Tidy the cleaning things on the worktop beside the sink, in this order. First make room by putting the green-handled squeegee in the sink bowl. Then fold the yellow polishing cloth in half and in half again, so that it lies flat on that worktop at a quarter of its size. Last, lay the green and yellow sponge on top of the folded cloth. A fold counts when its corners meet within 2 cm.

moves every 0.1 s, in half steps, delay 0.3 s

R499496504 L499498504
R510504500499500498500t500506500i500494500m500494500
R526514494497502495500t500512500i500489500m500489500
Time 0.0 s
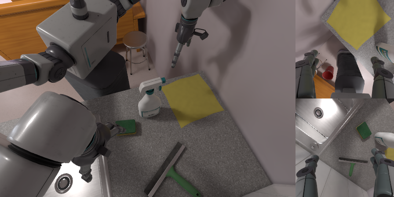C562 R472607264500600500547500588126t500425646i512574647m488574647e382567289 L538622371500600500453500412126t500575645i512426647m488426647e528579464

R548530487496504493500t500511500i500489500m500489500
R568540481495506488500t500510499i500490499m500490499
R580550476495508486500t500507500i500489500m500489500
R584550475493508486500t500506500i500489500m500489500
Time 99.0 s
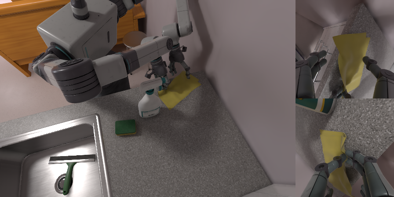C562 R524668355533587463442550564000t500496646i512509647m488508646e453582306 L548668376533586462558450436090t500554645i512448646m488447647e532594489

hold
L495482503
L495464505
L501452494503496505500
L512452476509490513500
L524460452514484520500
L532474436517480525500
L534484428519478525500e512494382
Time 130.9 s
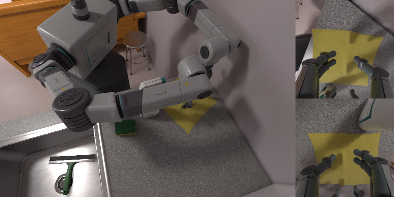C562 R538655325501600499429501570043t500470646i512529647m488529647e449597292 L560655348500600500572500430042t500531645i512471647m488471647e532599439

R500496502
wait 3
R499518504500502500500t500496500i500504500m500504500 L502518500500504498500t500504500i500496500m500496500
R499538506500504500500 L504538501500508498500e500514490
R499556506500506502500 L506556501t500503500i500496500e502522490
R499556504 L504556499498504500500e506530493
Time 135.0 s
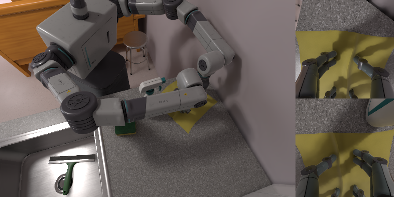C562 R539670325500600501431499573037t500472645i512527647m488527647e451603292 L563670347499600501569501427038t500529645i512474647m488473647e533605436

R501506496t500504500i500495500m500495500 L502506499t500496500i500505500m500505500
R501506494t500504500i500495500m500495500 L502506499t500496501i500505500m500505500
R501506494t500504500i500495500m500495500 L503506497t500496501i500505500m500505500
R503506495i500496500m500495500 L503506497t500496501i500505500m500505500
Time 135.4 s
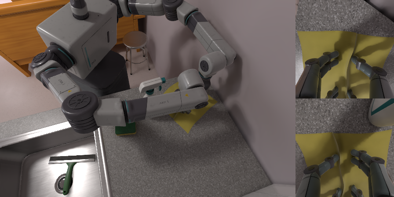C562 R540670324500600501431499573026t500478645i512521646m488521646e452604292 L563670346499600501568502427028t500524645i512479647m488479647e532606435

R503506497t500503500i500496500m500496500 L502508499t500496500i500505500m500505500
R503506497t500503501i500496500m500496500 L502506499t500496500i500505500m500505500
R503506495m500496500 L502506499t500496500i500505500m500505500
R501506494t500503501i500496501m500496501 L502506499i500505500m500505500
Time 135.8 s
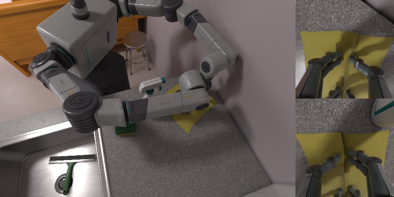C562 R541670323499600501431499573016t500483644i512516646m488516646e452604292 L565670345499600501568502427017t500518645i512484647m488484647e532607433

R501506496t500503501m500496501 L500508498502500500500t500497501i500505500m500505500
Rt500503501i500496501m500496501 L500506500t500497501i500505500m500505500
Rt500504500i500495500m500495500 Lt500497501i500505500m500505500
Rt500504500i500495500m500495500 L500508502t500496500i500505500m500506500
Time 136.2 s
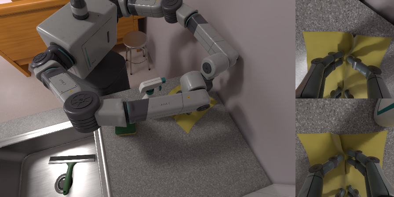C562 R542670323500600501431499573007t500487645i512512646m488512647e453604293 L565670344498600501568502427007t500514645i512490646m488489647e531607431

Rt500505500i500495500m500494500 Lt500495500i500505500m500506500
Rt500499500i500495500 Lt500501500i500505500m500506500
R498508500i500494500m500499500 Lt500499499i500504499m500502499
Rt500500499i500493499m500499499 L500508502t500493497i500505497m500506497
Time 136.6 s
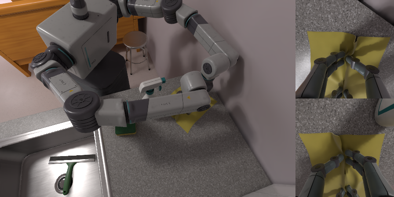C562 R542670322500600501431499573001t500489646i512508647m488508647e453604293 L565670344498600501568502427001t500511646i512494647m488493647e531607431

R499506498t500503499i500498499m500497499 Lt500488496i500508496m500509496
R499506498t500509497i500496497m500493497 L500506502t500485494i500510495m500510495
Rt500513495i500492496m500489496
Rt500514494i500490495m500488495
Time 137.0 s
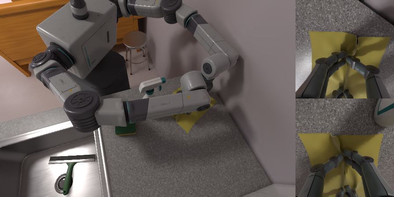C562 R542670323500600501431499572001t500487646i512504647m488507647e453604293 L565670344498600502568502427000t500511645i512496647m488496646e531607431

hold
hold
R496498499 L499498504
R496488499 L499488504
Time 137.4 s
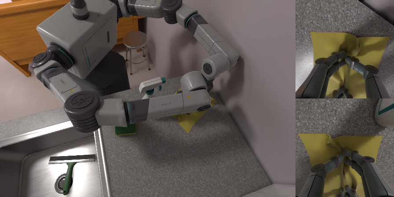C562 R542670322500600501431499572000t500489645i512505646m488506646e453604293 L565670344498600501568502427000t500510645i512496646m488497646e531607431

R498474500 L497472503
R498458501 L497458503
R496450501 L497450503
R498452501 L497454503
R500464500 L497464503
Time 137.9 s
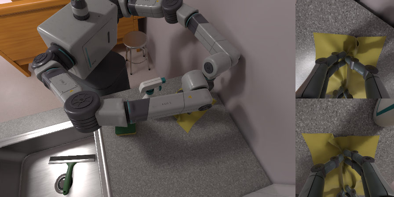C562 R542666322499600501431499572000t500489645i512505646m488506647e452602293 L565665344498600502568503427000t500509645i512496646m488497646e531605431

R500476502 L500476502
R498488501 L500488502
hold
hold
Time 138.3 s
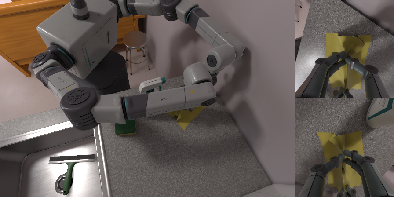C562 R542658322499600501431499573000t500489645i512505646m488505647e452600294 L565658344498600502568502427000t500509645i512496646m488497646e529602430

hold
hold
R498504501 L497506503
R498514501500502500500 L497514503
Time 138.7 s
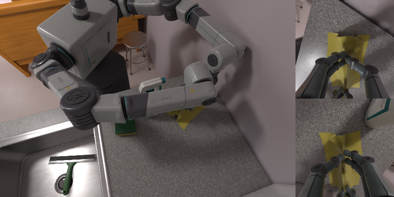C562 R542658322499600501431499573000t500489645i512505646m488505647e452599294 L565658344498600502568503427000t500509645i512496646m488497646e529602430

R498524501 L499524504500498500500
R498530500 L499528504
R496532499 L499532506
R496532501 L497532505
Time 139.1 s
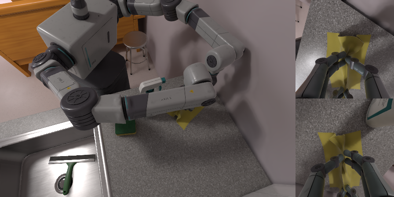C562 R542660322499600501432499573000t500489645i512505646m488505647e452600294 L565660344498600502568503427000t500509645i512496646m488497646e530603430

R496526501 L497528505
R498522500 L499522504
R498514500 L501514504
R498510500 L501508504
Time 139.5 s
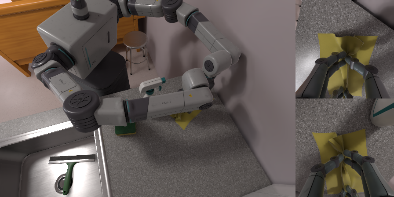C562 R542666322499600501432499573000t500489645i512505646m488506647e452603293 L565667344498600502569503428000t500509645i512496646m488497646e531606431

L499504504
hold
hold
hold
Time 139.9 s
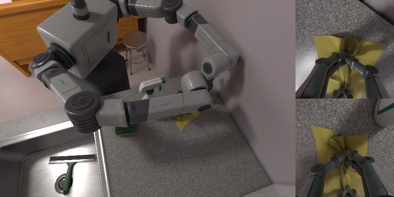C562 R542669322499600501432499573000t500489645i512505646m488506647e453604293 L565669344498600502569503427000t500509645i512496646m488497646e531607431

Rt500510495i500494497m500493496 L501500504t500491496i500506497m500506497
R496502499t500496499i500508500m500507500 L503502505t500505499i500492500m500491500
R496502499498500501500t500480501i500524501m500524501 L501502504500502500500t500521501i500480501m500479501
R493500503t500475501i500529501m500523501 L498502508t500526501i500475500m500474501
R494498507t500474500i500526500m500527500 L494498509t500523501i500475500m500472501
R494500507t500481499i500520499m500522499 L494500509500500498500t500517500i500478499m500474499
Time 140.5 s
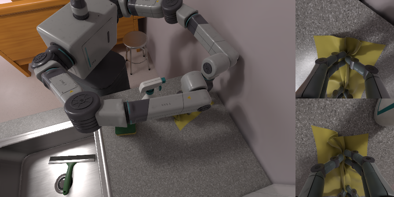C562 R542669322499600501432499573000t500489645i512506646m488507646e453604293 L565669344498600502569503427000t500510645i512495646m488496646e531607431

R494500507t500490499i500514498m500518498 L492500506t500511500i500490500m500479499
R492498506i500509499m500513499 L492500506t500508499i500497500m500484498
R492498506t500503500i500497500m500497500 L492498506t500503500m500494500
R494500507t500511499i500489500m500487500 L492498506t500493500i500504500m500508501
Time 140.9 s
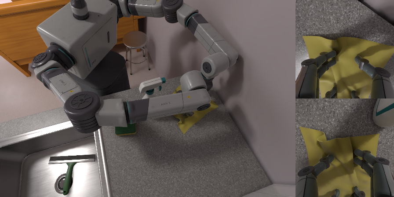C562 R541670323499600500432499573059t500460645i512536646m488536646e452604293 L565670345499600502568502427054t500536645i512465646m488465646e532607433

R494502507t500516499i500484500m500482500 L492498506t500486499i500507499m500516500
R494502507t500514498i500487499m500486499 L492498506t500483498i500510499m500517500
R494502507t500509499i500491499m500490499 L494498507t500487498i500509499m500513499
R494504507i500494500m500493500 L494498507
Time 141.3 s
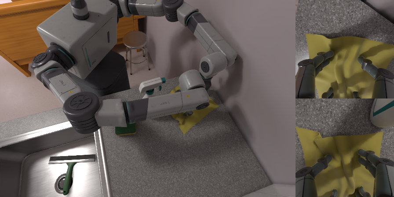C562 R540670324499600500432499573054t500464644i512535646m488536646e452604292 L564670346499600502568502427059t500538645i512466646m488459646e532606435

R495502505t500501501i500497501m500496501 L494496507498500500500t500497500i500504500m500505500
R495504505t500499501 L492496506t500500501
R493504504 L494498507
R492504506t500499501m500500501 L494498507i500500501m500500501
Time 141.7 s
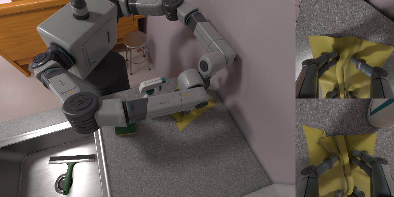C562 R539670325498600500432499573031t500475643i512524645m488524645e452604292 L563670347499600502568502427032t500523643i512475645m488474645e533606436

R492504506t500499501 L495498505t500501501
Ri500502501m500502501 L495498505
R495506505500500500500
hold
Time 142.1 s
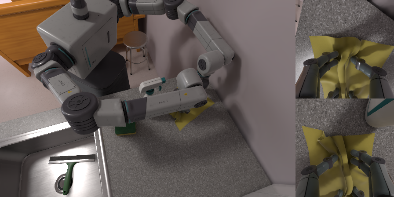C562 R538670326499600500432499573031t500474644i512522645m488521645e451604291 L562670348499600501568501427030t500523644i512477646m488475646e534606438

R497504503i500502501
Rt500500501m500502501
hold
hold
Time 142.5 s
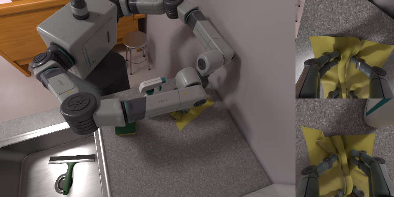C562 R538670326499600500432500573032t500473645i512522646m488522646e451604291 L562670349499600501568501427031t500524645i512477646m488475646e534606438

Rt500496501i500505502m500505502 Lt500503501i500497501m500497501
R498504500502498500500t500483502i500520503m500521503 L497500503t500513501i500487501m500488501
Rt500467502i500534502m500535502 L497502503t500523501i500477501m500478501
Rt500466500i500540500m500541500 L497502503t500525500i500475500m500476500
R495510503t500471496i500537496m500537496 L497502505t500521499i500478499m500479499
R495510503500500502500t500476494i500528494m500527494 L495502505t500515498i500483498m500484498
Rt500480494i500521494m500510497 L497502505t500511498i500488498m500489498
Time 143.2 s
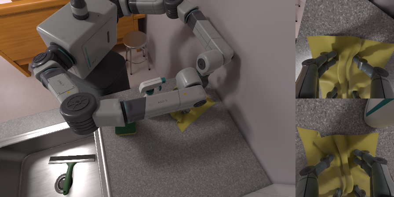C562 R538669326500600501431499573060t500458648i512535648m488536649e451604291 L561670349499600501568501427050t500534646i512468647m488467647e534605438

R498504501t500487495i500503499m500498500 L497500503t500507499i500492499m500496499
R495500503i500494502m500493502 L497500505500498500500i500502501m500502501
R495500505t500499499i500491503m500493502 Lt500500501i500506501m500505501
R495500503t500505502i500493502m500494502 L495500505t500491501i500505501
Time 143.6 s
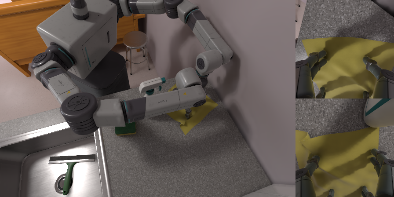C562 R538671326499600500431499573126t500424643i512576644m488573645e451604291 L561670349499600501568501427095t500557644i512444645m488444646e534605439

R495502503t500510504m500494502 L495502505t500483501i500508501m500508501
Rt500511505i500495502 Lt500476500i500513501m500513501
R497504503t500513505i500493502m500493502 L497504503t500474498i500518500m500518500
Rt500516505i500490503m500490503 L497506503t500482498i500513500m500513500
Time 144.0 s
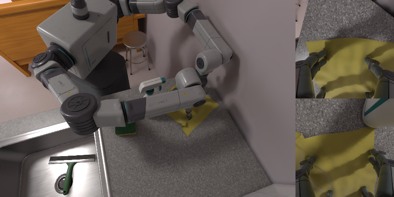C562 R537670327499600501431498573126t500422641i512570646m488569646e451604291 L560670350499600501569501427093t500557645i512447646m488447646e534605440

R495506503500500500500m500491502 L497506505t500493500i500507500m500507500
L497504503t500493499i500511499m500511499
R495508503t500507501i500497500m500496500 L497504503t500496500i500508499m500508499
R495506503t500504501i500498500m500499500 L497504503t500497500
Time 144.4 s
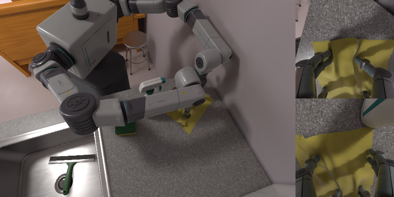C562 R537670327500600501431499573113t500433646i512563648m488563648e450604291 L560670351499600501569502427051t500529644i512461646m488462646e534605441

Rt500502500i500499500 Li500503500m500503500
R495504503i500500499m500500499 L497502503t500500501
Rt500501499 Lt500501501i500501501m500501501
R495504503 Li500500501
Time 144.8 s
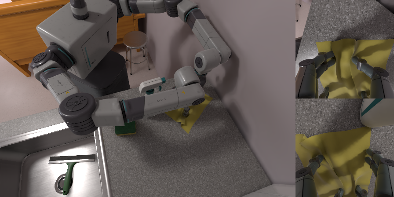C562 R537670328500600501431499573106t500437647i512561648m488559648e450604291 L559670351499600501569502427040t500526644i512469645m488469645e535605441

R493502504 Lt500501501
Rt500502500i500499500
R495502505
R495504503
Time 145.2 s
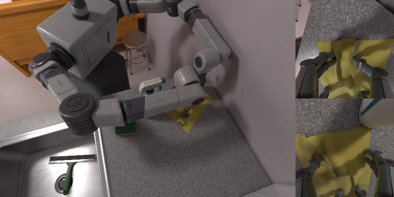C562 R536670328500600501431499573106t500436646i512560647m488559647e450604290 L559670351499600501569501427039t500526644i512470646m488470646e535605442

R495504503
R495504503 L499502504
R495504505
L500504502
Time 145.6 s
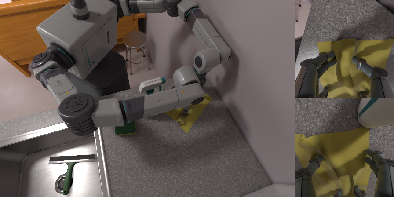C562 R536670328500600501431499573105t500437646i512560647m488559647e450603290 L559670351499600501569501427039t500526645i512470646m488471646e535605442

hold
hold
hold
R498482501t500508501i500495500m500495500 L499488504t500505502i500496501m500496501
